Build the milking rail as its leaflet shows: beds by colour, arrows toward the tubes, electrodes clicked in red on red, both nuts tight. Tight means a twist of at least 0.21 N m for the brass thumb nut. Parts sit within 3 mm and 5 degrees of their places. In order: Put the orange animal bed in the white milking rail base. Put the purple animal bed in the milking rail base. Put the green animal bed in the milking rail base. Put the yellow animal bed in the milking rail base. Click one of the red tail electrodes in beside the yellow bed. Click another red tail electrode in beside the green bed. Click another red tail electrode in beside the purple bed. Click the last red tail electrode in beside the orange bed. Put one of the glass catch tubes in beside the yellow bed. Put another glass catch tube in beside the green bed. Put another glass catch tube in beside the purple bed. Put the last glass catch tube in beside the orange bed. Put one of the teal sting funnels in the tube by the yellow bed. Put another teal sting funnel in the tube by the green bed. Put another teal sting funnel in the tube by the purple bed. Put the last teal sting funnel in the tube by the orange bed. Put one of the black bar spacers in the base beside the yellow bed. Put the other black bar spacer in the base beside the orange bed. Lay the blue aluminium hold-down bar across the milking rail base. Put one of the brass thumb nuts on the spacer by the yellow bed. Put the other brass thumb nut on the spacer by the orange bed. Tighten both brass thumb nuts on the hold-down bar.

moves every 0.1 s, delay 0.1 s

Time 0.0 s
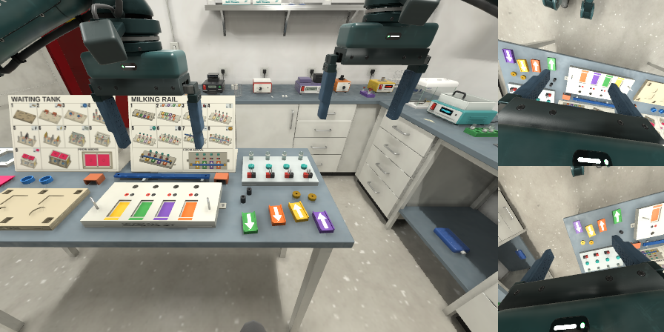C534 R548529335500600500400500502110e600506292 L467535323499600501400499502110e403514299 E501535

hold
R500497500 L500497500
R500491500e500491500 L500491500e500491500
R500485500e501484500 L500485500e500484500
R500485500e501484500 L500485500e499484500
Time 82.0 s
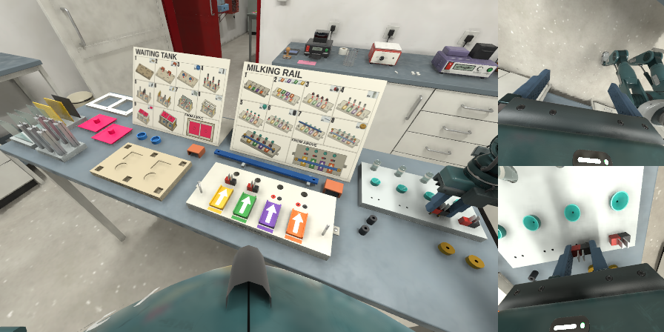C545 R623608321500600501593500464031e635538248 L382568280500600499598500481110e372537211 E500545

hold
hold
hold
hold
R498492499
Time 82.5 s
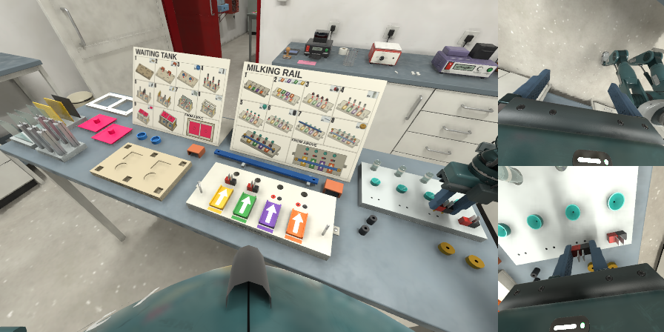C545 R623606321500600501593500463031e635537248 L382568280500600499598500481110e372537211 E500545

R493484499
R478485501
R462490503
R452493505
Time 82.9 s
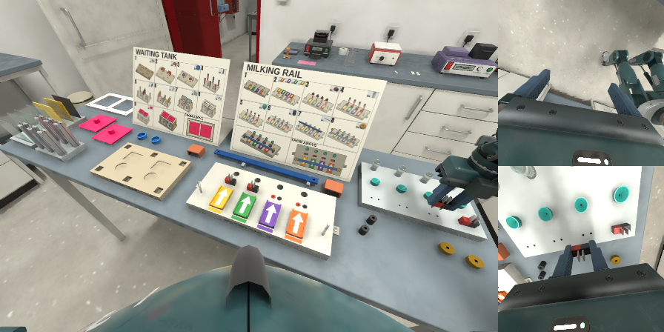C545 R617601321500600501593500463031e635537248 L382568280500600499598500481110e372537211 E500545

R448495506
R446497509
R444497510
R444497509e488497539
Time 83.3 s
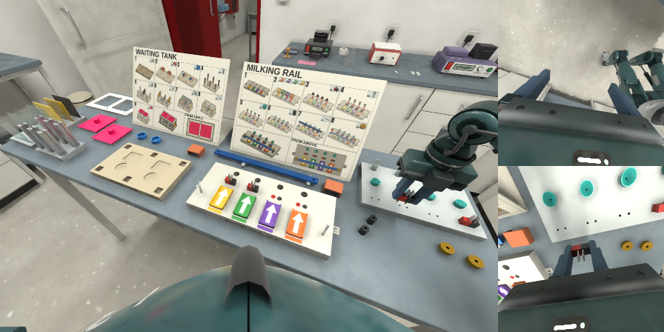C545 R597599324500600501593500463031e634537259 L382568280500600499598500481110e372537211 E500545

R445497508e486497539
R446497506e482498539
R446498504e479499538
R447498504e476498538
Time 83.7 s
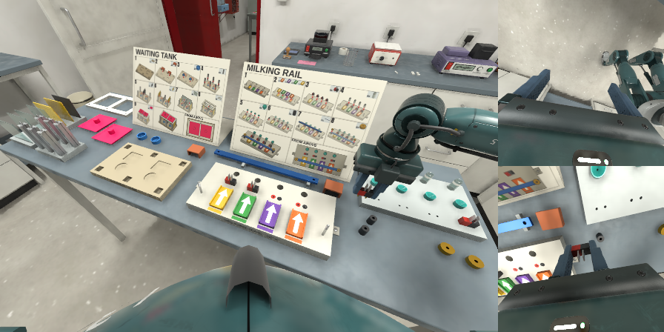C545 R570598327500600500593500463031e627537275 L382568280500600499598500481110e372537210 E500545

R447498505e472499539
R447498507e469500538
R448498507e464498537
R448497505
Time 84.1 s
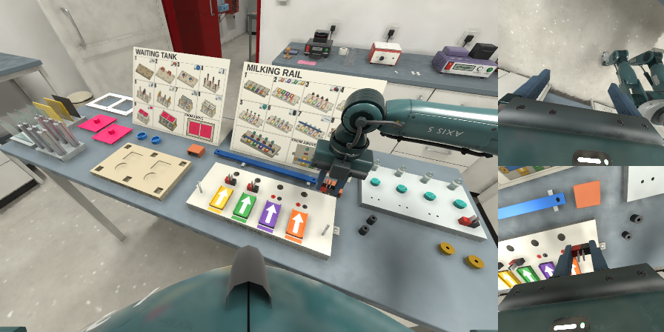C545 R547597330500600500593500463031e615536292 L382568280500600499598500481110e372537211 E500545

R449496503
R451499504
R455505507
R471515505
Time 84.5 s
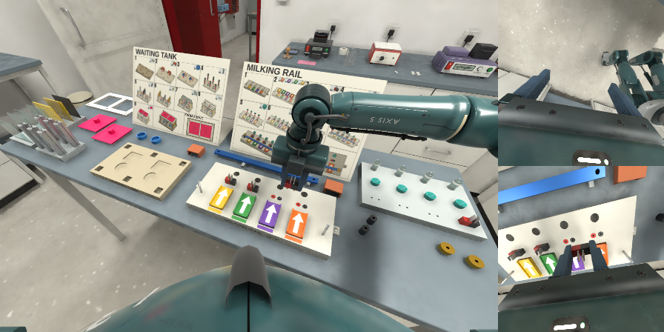C545 R526596332500600500593500463031e599535306 L382568280500600499598500481110e372537211 E500545

R489523502
R499521500
R500514500
R500507500
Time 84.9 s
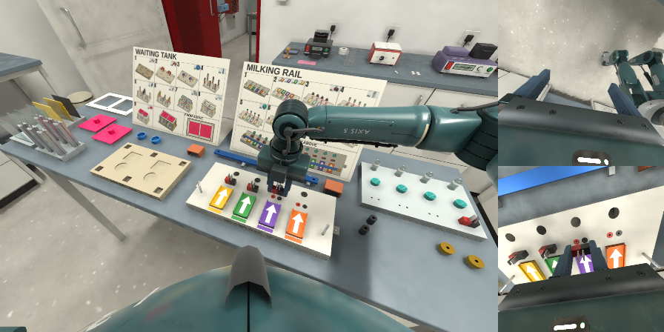C545 R520604333500600500593500463031e591540309 L382568280500600499598500481110e371537211 E500545

hold
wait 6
R500501501
R500503502
R499504501
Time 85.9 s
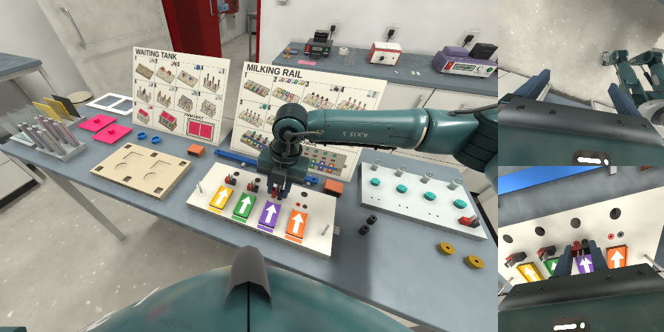C545 R520606333500600501593500463031e591540309 L382568280500600499598500481110e372537211 E500545

R499504501
R500504500
R500504500
R500504500
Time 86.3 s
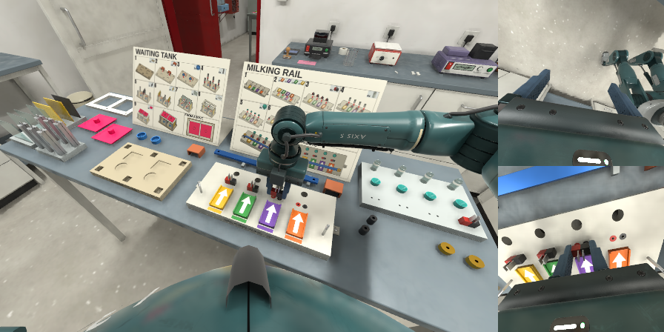C545 R520607333500600500593500463031e591541310 L382568280500600499598500481110e372537211 E500545

hold
hold
hold
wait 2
R500502499
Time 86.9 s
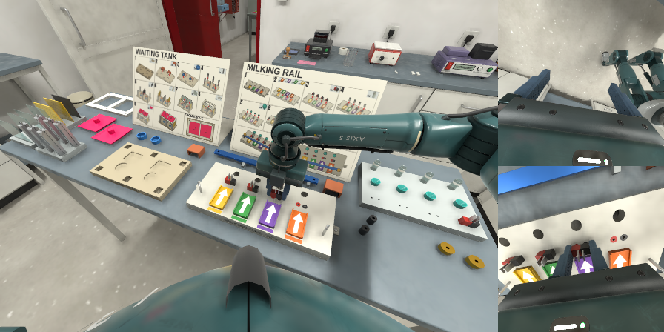C545 R520608333500600500593500463031e591542310 L382568280500600499598500481110e372537211 E500545

R501504499
R501506499
R500506500
R500505500
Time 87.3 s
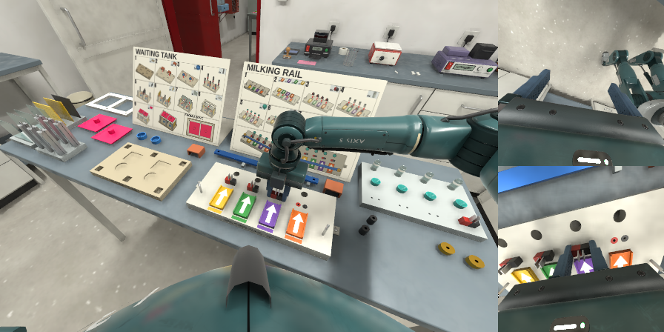C545 R520610333500600501593500463031e591543309 L382568280500600499598500481110e372537211 E500545

hold
R501503500
R501500500
hold
R500499500
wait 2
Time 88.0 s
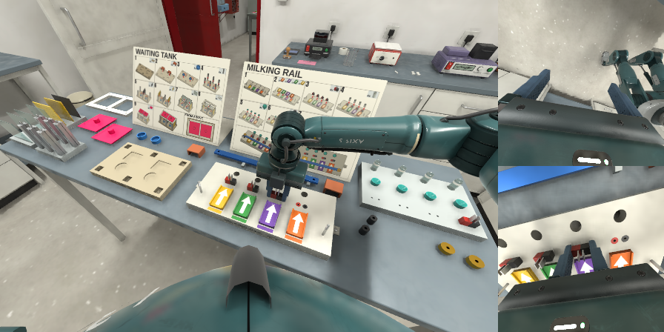C545 R520610333500600501593500463031e591543309 L382568280500600499598500481110e372537211 E500545

R501499500
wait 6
R501500499500500500515
R501500499500500500510
hold
hold
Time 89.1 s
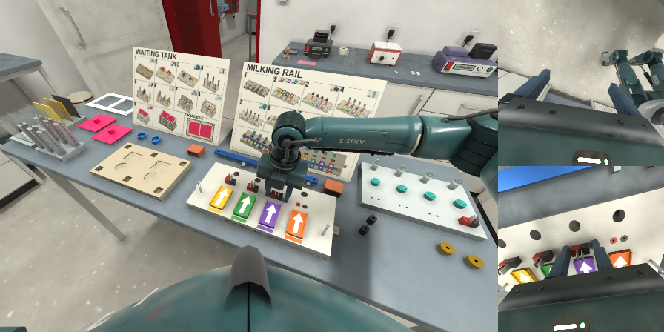C545 R520610333500600501593500463041e591543309 L382568280500600499598500481110e371537211 E500545

R499495500
R499486500
R500474500
R503463500
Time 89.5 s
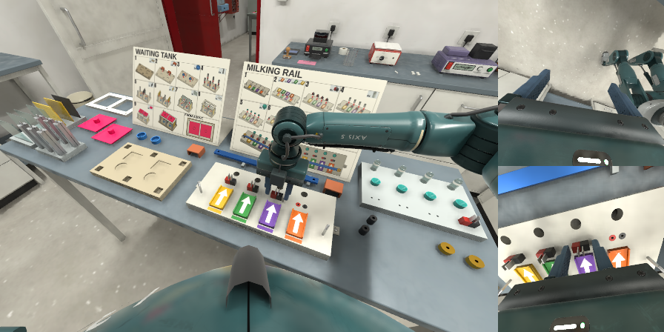C545 R520607333500600501593500463041e591541309 L382568280500600499598500481110e372537211 E500545

R508459499
R514461498e513478493
R524466496500500500505
R535472494
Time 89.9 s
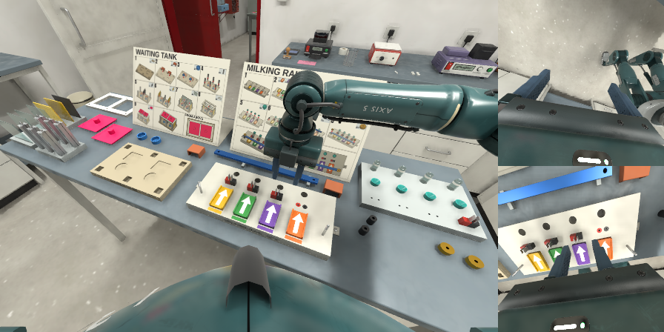C545 R525589332500600501593501463041e595534308 L382568280500600499598500481110e372537210 E500545

R544482493
R550491494
R552499494499500499500
R551504493
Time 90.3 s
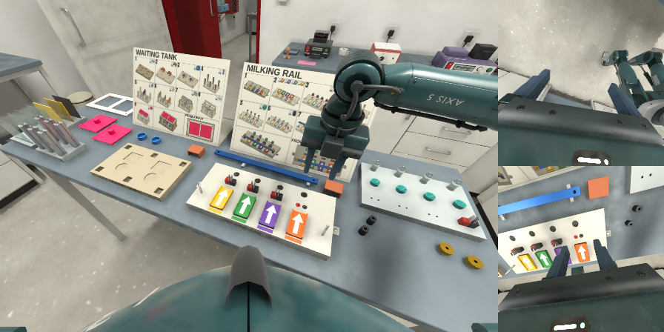C545 R542583330500600501593501463046e610531297 L382568280500600499598499481110e372537210 E500545

R551507492
R553507491
R553507491
R553506492
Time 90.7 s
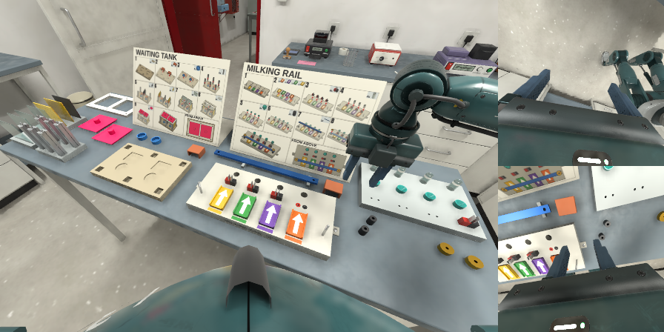C545 R567585326500600501593500463046e624533281 L382568280500600499598499481110e372537210 E500545

R553507492
R554508492
R555508492
R555507493
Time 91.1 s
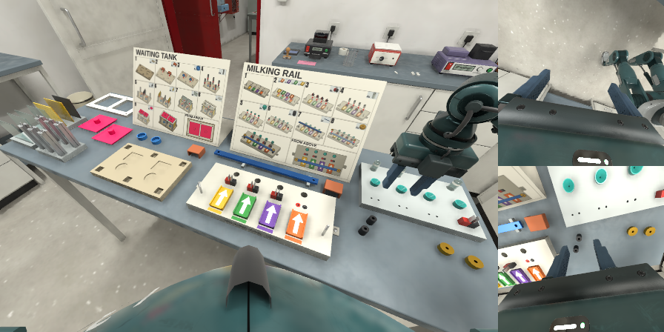C545 R590588322500600501593500464046e632536263 L382568280500600499598499481110e372537210 E500545

R554506493
R553506493
R553506493
R552507491
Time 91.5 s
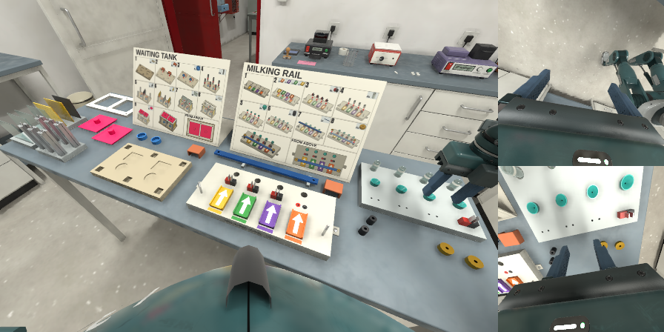C545 R614591319500600500593500464046e635537249 L382568280500600499598499481110e372537210 E500545

R550508490
R548508490
R539513492e500503491
R524523497e500504497
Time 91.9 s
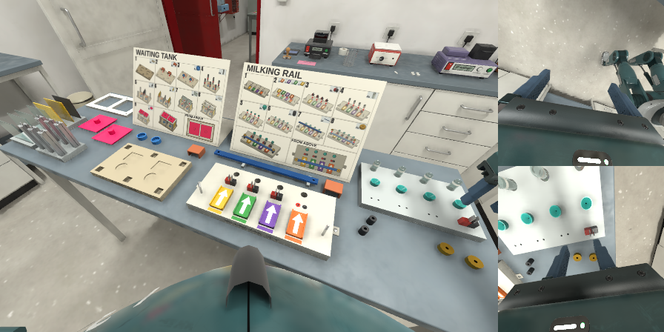C545 R635595315500600500593500463046e636536241 L382568280500600499598500481110e372537210 E500545

R510527500
R502524501
R499516500
R499507500
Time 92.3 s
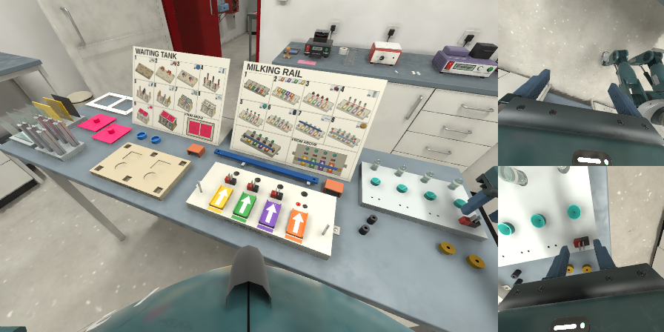C545 R639604315500600500593500464046e636537241 L382567280500600499598500481110e372537211 E500545

hold
hold
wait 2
R500507499
R500513498
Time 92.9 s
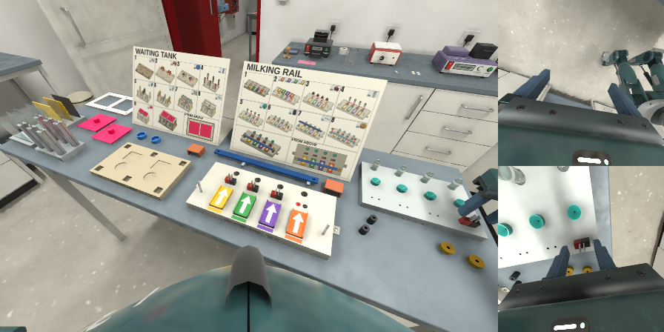C545 R639605315500600500593500464046e636537241 L382567280500600499598500481110e372537211 E500545

R500515498
R499513500
R499508500
hold
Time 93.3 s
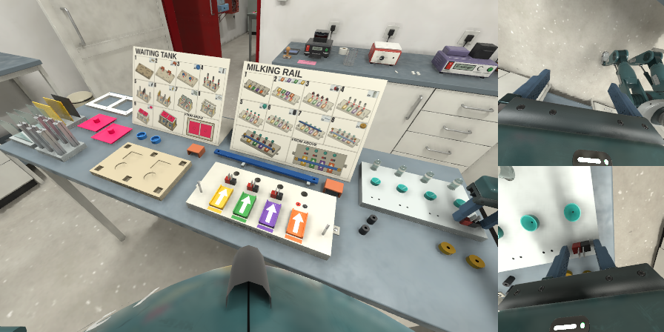C545 R639611314500600500593500463046e636537242 L382567280500600499598500481110e372537211 E500545

hold
R500500500500500500478
hold
hold
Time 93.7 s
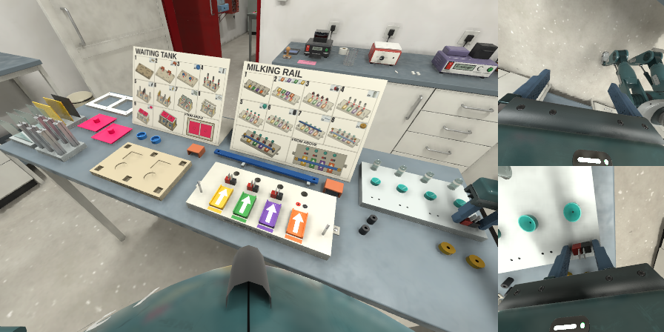C545 R639612314500600500593500463042e636537242 L382567280500600499598500481110e372537211 E500545

hold
R500499501
R500494500
R501489500
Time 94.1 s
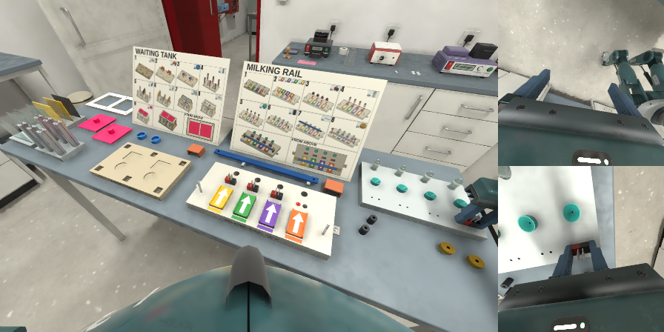C545 R639611314501600500593500463031e636537242 L382567280500600499598500481110e371537211 E500545

R501486499500500500490
R501487499
R501492499
R500497500
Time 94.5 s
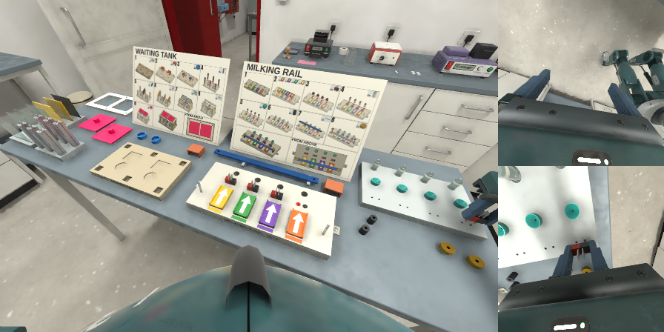C545 R639606314501600500593500464031e636537240 L382567280500600499598500481110e372537211 E500545

hold
hold
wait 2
R498492500
R493483500
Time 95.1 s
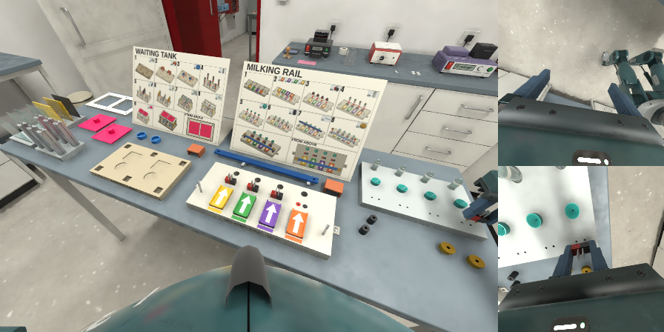C545 R639606314501600500593500463031e636537240 L382567280500600499598500481110e371537211 E500545

R478482502
R462487504
R452492507
R449495509
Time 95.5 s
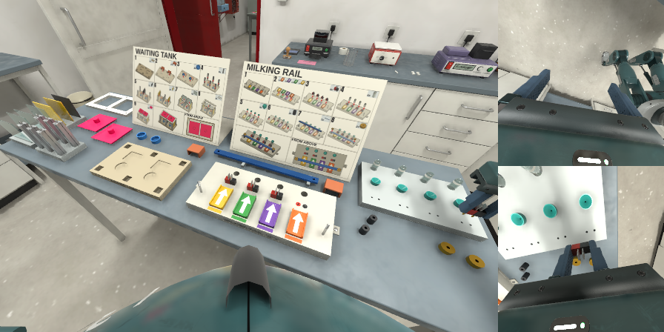C545 R630599315501600501593499463031e636536241 L382567280500600499598500481110e371537211 E500545

R448497508
R449498506500500501500
R448498505
R446498506
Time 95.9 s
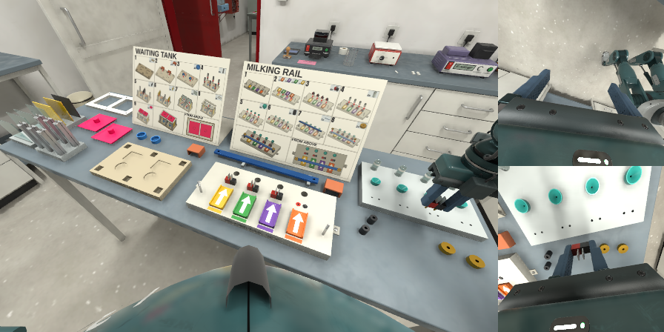C545 R608597318501600501593499463031e635538249 L382567280500600499598500481110e372537211 E500545

R446498506e493501535
R446498506e490501537
R446499506e487500540
R446500506e483502542
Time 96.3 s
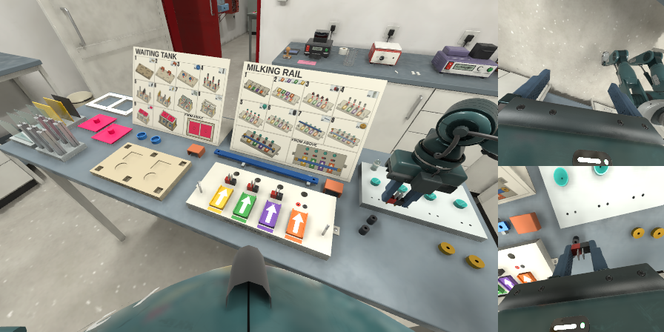C545 R585597321501600501593500463031e632539263 L382568280500600499598500481110e372537211 E500545

R445499507
R445498507
R445498507
R446499507
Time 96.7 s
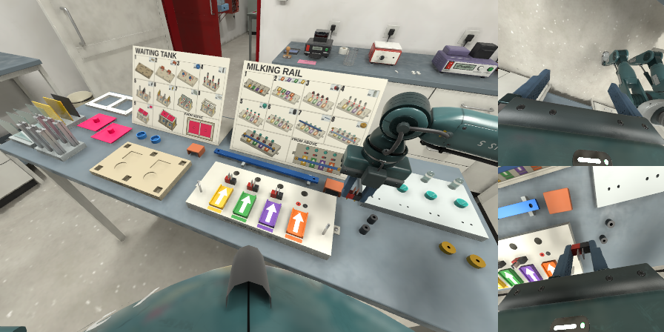C545 R561596323501600500593500463031e623539282 L382567280500600499598500481110e371537211 E500545

R448501506
R455504506
R472513504
R488521502
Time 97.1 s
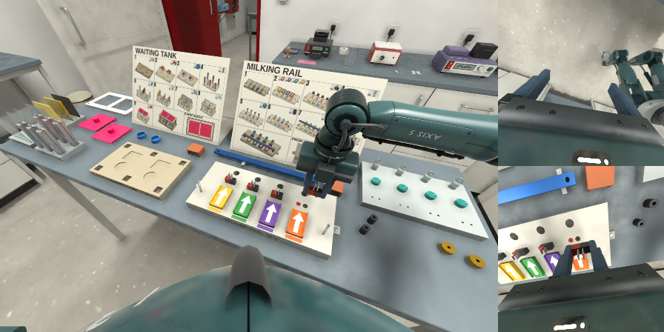C545 R539596326501600500593500463031e609541298 L382567280500600499598500481110e372537211 E500545

R498520500
R500513499
R500507499
hold
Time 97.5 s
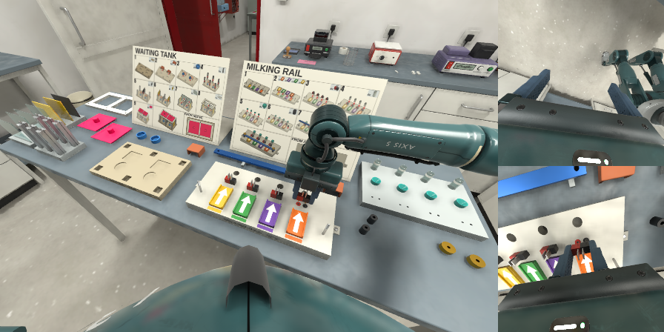C545 R536604326500600500593500463031e606545300 L382567280500600499598500481110e371537211 E500545

hold
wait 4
R501500500
R502501499
R502503499
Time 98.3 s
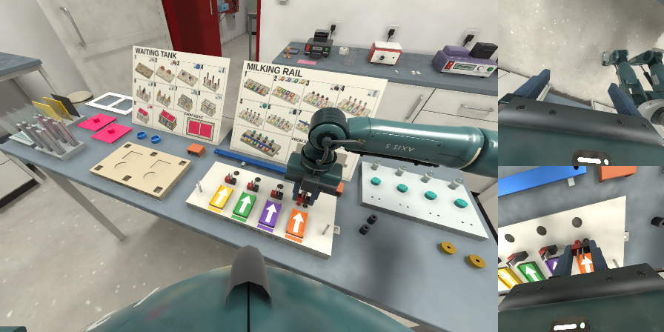C545 R536604326500600501593500463031e606545300 L382567280500600499598500481110e371537211 E500545

R501505499
R501504500
R501503500
R501503500
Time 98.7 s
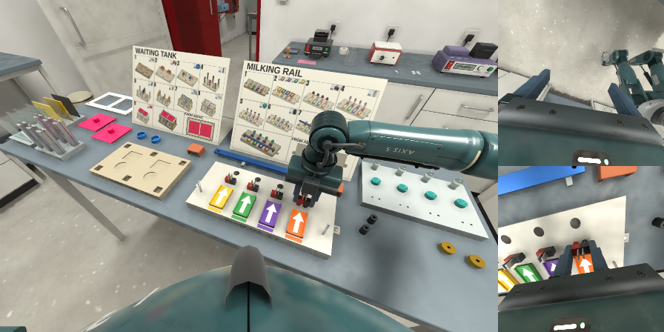C545 R537606326500600501593500463031e607546299 L382567280500600499598500481110e371537211 E500545

R500503499
hold
hold
hold
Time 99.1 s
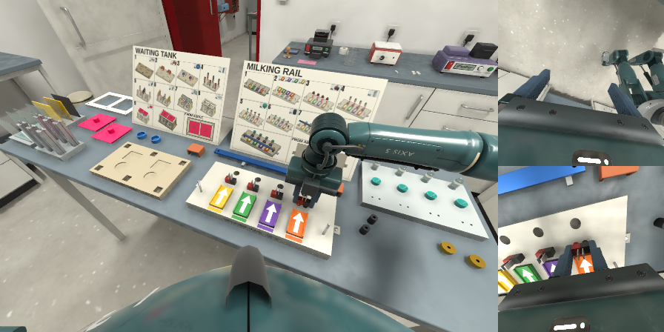C545 R536607326500600501593500463031e607546299 L382567280500600499598500481110e372537211 E500545

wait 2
R501503500
R501506500
R501507500
R500506500
R500505500
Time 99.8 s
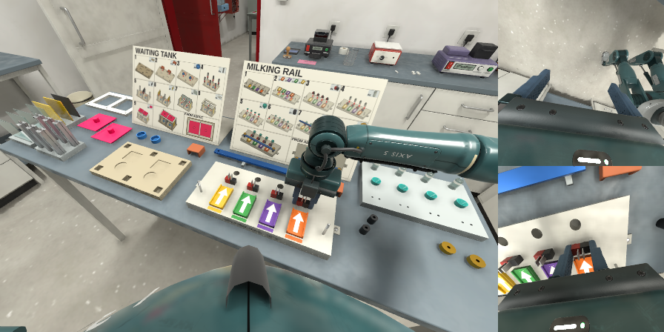C545 R536608326500600501593501463031e607547299 L382567280500600499598500481110e372537211 E500545

R501505500
R501503500
R501501500
R501500500
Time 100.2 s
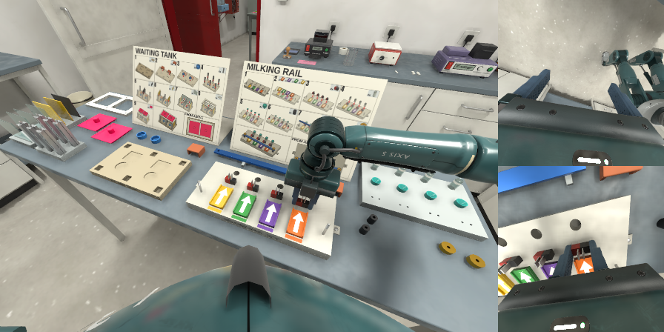C545 R536609326500600500593500463031e606547299 L382567280500600499598500481110e372537211 E500545

R500499500
hold
hold
R500500500
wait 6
R500500500500500500515
R500500500500500500510
